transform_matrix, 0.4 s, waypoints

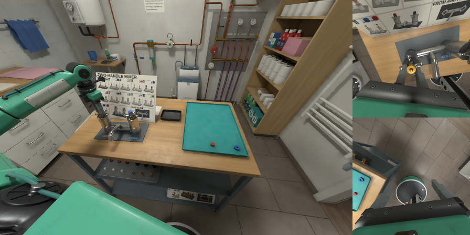R 420 -421 1042, 0 0 -100, -57 -82 0, 110. L 467 595 977, 0 0 -100, -16 -99 0, 24. Base. Camera 133 30 1363, 71 26 -65, 35 -94 0
right matrix: 0.822 -0.570 0.002 0.420 -0.570 -0.822 0.002 -0.421 0.000 -0.003 -1.000 1.042; gripper: 0.110
left matrix: 0.988 -0.156 -0.001 0.467 -0.156 -0.988 -0.002 0.595 -0.001 0.002 -1.000 0.977; gripper: 0.024
base: 0.000 0.000 0.000

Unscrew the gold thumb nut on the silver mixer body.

right matrix: 0.822 -0.570 0.002 0.420 -0.570 -0.822 0.002 -0.421 0.001 -0.003 -1.000 1.042
left matrix: 0.818 0.576 0.001 0.468 0.576 -0.818 0.002 0.597 0.002 -0.001 -1.000 0.980; gripper: 0.019
